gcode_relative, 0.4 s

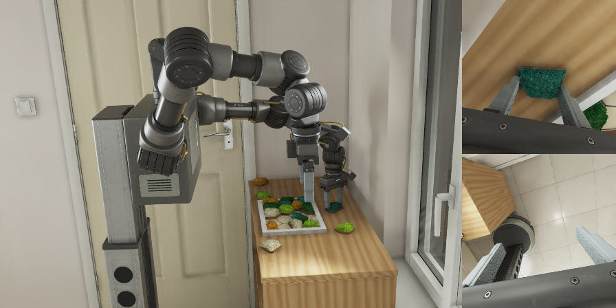R 449 -446 433, 0 0 -100, 0 -100 0, 110. L 632 403 28, 0 0 -100, -81 -59 0, 58. Base. Camera 344 -1633 895, -6 95 -30, 100 4 -5

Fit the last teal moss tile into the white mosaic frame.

T2 G91 G1 X0.9 Y-0.9 Z9.8 A0.0 B0.0 C0.0 S46.5
